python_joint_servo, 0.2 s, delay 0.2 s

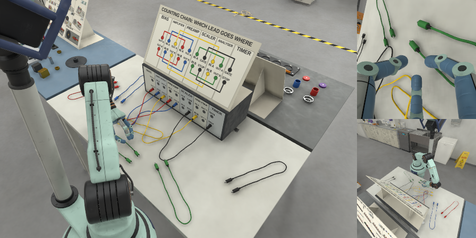R joints -58 54 82 157 -93 170, 253 297 50, -13 -80 -58, 8 57 -81, 30, tips 0 -23 147, 20 11 147, -20 12 147. Torso joints 280. Base. Camera -130 -355 925, 52 46 -72, 66 -75 0
arm.servo_j([-1.004, 0.949, 1.436, 2.740, -1.624, 2.959])
arm.gripper.move(0.030)
arm.move_thumb(0.000, -0.023, 0.147)
arm.move_index(0.020, 0.011, 0.147)
arm.move_middle(-0.020, 0.012, 0.147)
torso.move(0.280)
base.move(0.000, 0.000, 0.000)

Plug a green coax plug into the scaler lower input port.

arm.servo_j([-1.002, 0.966, 1.423, 2.750, -1.627, 2.978])
arm.move_middle(-0.021, 0.012, 0.147)
